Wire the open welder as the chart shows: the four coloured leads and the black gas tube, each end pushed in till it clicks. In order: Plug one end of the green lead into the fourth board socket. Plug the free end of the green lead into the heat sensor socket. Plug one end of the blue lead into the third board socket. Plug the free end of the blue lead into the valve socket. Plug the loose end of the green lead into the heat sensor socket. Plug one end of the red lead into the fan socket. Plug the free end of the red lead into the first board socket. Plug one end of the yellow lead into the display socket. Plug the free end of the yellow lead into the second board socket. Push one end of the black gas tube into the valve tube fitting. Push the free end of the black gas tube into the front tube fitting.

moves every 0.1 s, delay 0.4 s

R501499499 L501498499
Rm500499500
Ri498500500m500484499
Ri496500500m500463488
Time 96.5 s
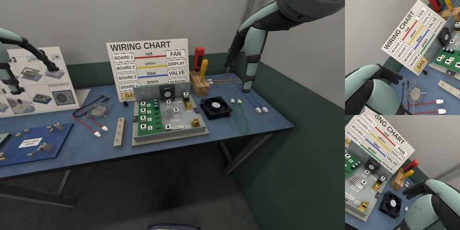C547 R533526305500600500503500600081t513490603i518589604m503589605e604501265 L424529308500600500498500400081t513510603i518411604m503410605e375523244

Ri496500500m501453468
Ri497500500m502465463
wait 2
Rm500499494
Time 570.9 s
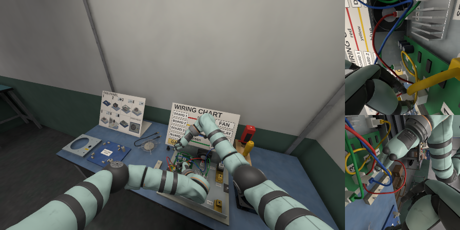C535 R506621356439572533451498413034t512507604i513571605m505536562e562592294 L505642332434569529467508406004t510472604i513450605m505462553e454591296

L498503498t506477491i505525488
L498503499
L497504498
hold
L497503499
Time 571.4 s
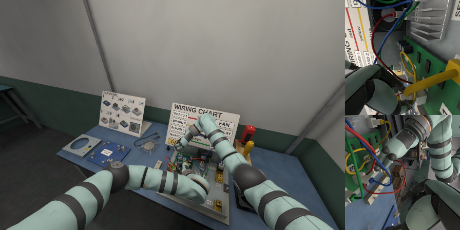C535 R506621356439572533451498413034t512507604i513571605m505536562e561592294 L505642332434569530467508406002t508470603i514449606m505462553e454591296

L497503499
hold
hold
L497501499t507481493i505524490
L497500499t507482493i504523490
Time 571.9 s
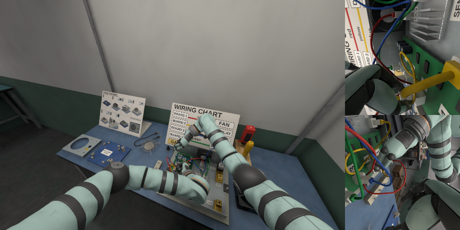C535 R506621356439572533451498413034t512507604i513571605m505536562e561592294 L505643332434569530466508406002t508470603i513449606m505462553e454592296

L497500498t506488496i503516494m500500502
Lt505501500i501502498m500500504
Lt504510501i499493499m500502507
Lt504511501i499492500m500501507
L499499499t502510501i499492500
Lt501505500i500496500
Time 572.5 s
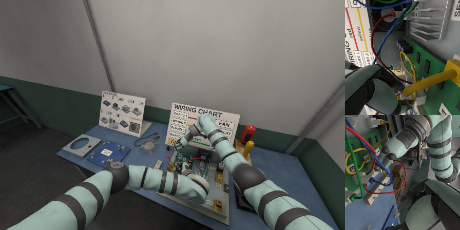C535 R506621356439572533451498413034t512507604i513571605m505536562e562592294 L504642332434569529466508406003t509471603i514448606m505462555e454592296

Lt500501500i500499500m500500502
Li500501500m500500501
L499498499499500498500
L499497499497500496500e495493504
L498496500496501495500
L498496500495501494500
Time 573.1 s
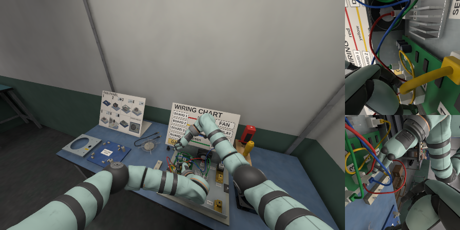C535 R506621355439572533451498413034t512507604i513571605m505536562e562592294 L504643332434569529467508406018t513482604i513439605m505464562e454592296

L499496500494501493500
L499496500494501492500
L498496501495500492500
L498496501495500493500
L499496500496501494500
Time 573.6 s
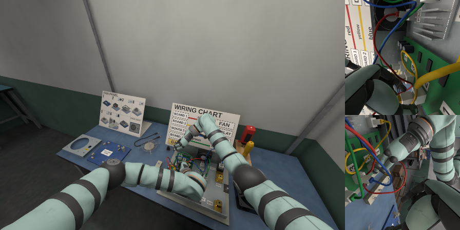C535 R506621356439572533451498413034t512507604i513571605m505536562e562592294 L504642332441577525466504406017t513482604i513440605m505464562e449589298

L499496499497501495500
hold
hold
hold
L500500499
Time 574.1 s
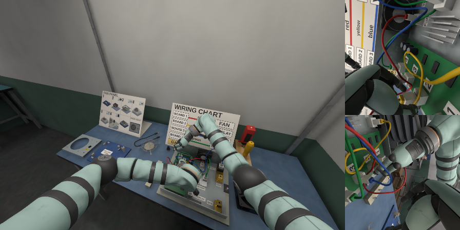C535 R506621355439572533451498413034t512507604i513571605m505536562e562592294 L504641332452586518465500406017t513482604i513440605m505464562e443587300

L499501499t500497500i500502500
Lt500495500i500504500
Li500504500
Lt500496500i500505500
Lt500496500i500505500
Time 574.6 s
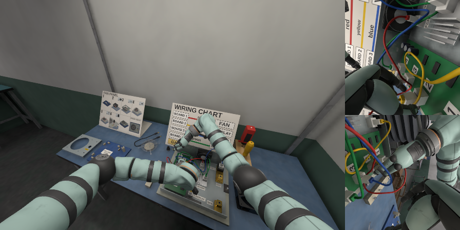C535 R506621355439572533451498413034t512507604i513571605m505536562e562592294 L504642332453587517465500406016t513481604i513440605m505464562e443587300

Lt499496500i500505500
Lt499496500i500505500
Lt500496500i501505500
Lt501495498i501506498
Lt501488496i502512495m500500498
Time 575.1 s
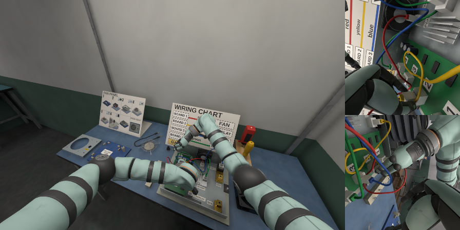C535 R506621355439572533451498413034t512507604i513571605m505536562e562592294 L504642332453587517465500406007t513475604i513447605m505464562e443587300

Lt502483494i503517493m500500497
hold
Lm500500497
Lt501483494i502517493m500500497
hold
Lt502480492i503520491m500500497
L500500499t503473488i505526487
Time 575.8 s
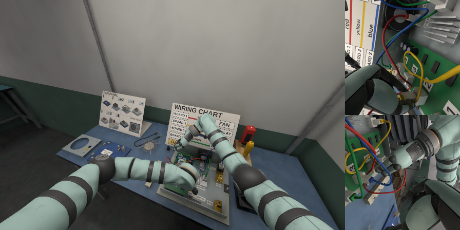C535 R506621355439572533451498413034t512507604i513571605m505536562e562592294 L504642332453587517465500406003t513472604i514449605m505464560e443587299

L500502499t503473487i505527486m500500497
L499504499t503473487
L499506499m500499498
L499508499499500500500i505528486
L499508499
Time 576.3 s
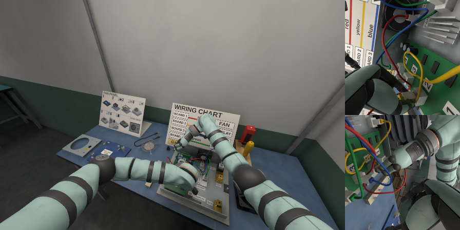C535 R506621356439572533451498413034t512507604i513571605m505536562e562592294 L504642333453587518465500406003t512472604i513450605m506463555e443587300

L499507499
hold
hold
L498503500
L498500500
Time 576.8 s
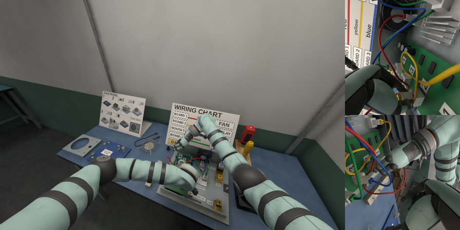C535 R506621356439572533451498413034t512507604i513571605m505536562e562592295 L504644333453586518465500406003t510471603i513449605m506462553e444588300

L498499499e499496502
L498498499
L499497499
L499496499
hold
hold
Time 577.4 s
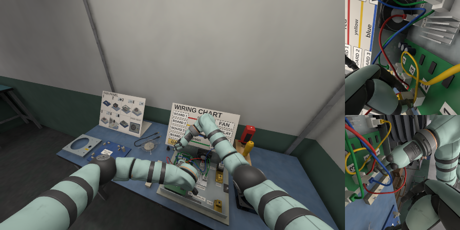C535 R506621356439572532451498413034t512507604i513571605m505536562e561592294 L504643332453587517465499406003t511471603i513449605m506462553e443586300

hold
hold
L499498498t504473488
Lt503479492i504522490m500500502
L499498499t501492498i501508497m500500504
Lt501502501i500499500m500502507
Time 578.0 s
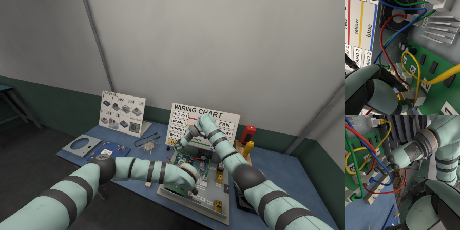C535 R506621355439572533451498413034t512507604i513571605m505536562e562592294 L504643332453587517465499406003t512471604i513449605m506462553e443586300

Lt501503500i500497500m500501507
hold
Lt500503500i499498500
L500498499t500509500i500493500m500499501
L501496498t500506500i500497500
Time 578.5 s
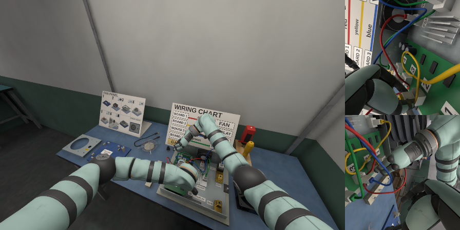C535 R506621355439572533451498413034t512507604i513571605m505536562e562592294 L504643332453587517465499406005t513474605i513448605m506464558e443586300

L503493498t500507500i500495500
L504490498t500502500
L505485497
L506482496
L507479496i500499500
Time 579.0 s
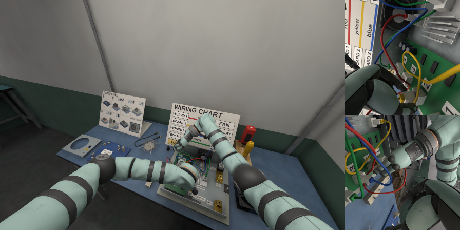C535 R506621355439572533451498413034t512507604i513571605m505536562e562592294 L504642332453587517465499406015t513481604i513442605m506463562e444586300

L508478495t500502500i500497500
L509475495t500504500i500496500
L509473495t500502500i500498500e509489505
L508476496t500505500i500495500e508489504
L507481497i500496500e507492503
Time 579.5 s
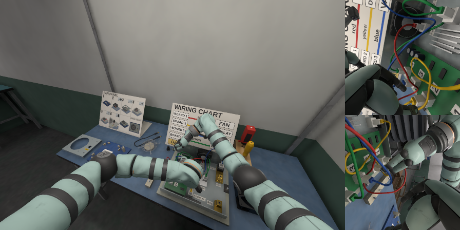C535 R506621356439572533451498413034t512507604i513571605m505536562e562592294 L508633331453587517465499406019t513482604i513439605m506463562e446584301

L503489498
hold
L499498499
hold
L500496498
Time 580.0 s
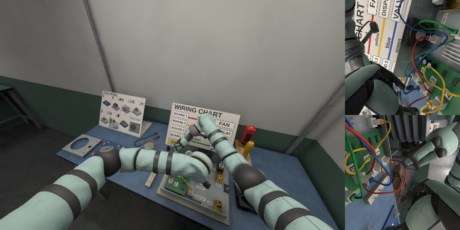C535 R506621355439572533451498413034t512507604i513571605m505536562e562592294 L512621329453587517465499406027t513488604i513433606m506463562e450579303

L500485498
L500471499
L500459499
L500451498e502462510
L500448499e502448510
L500448500e501441507
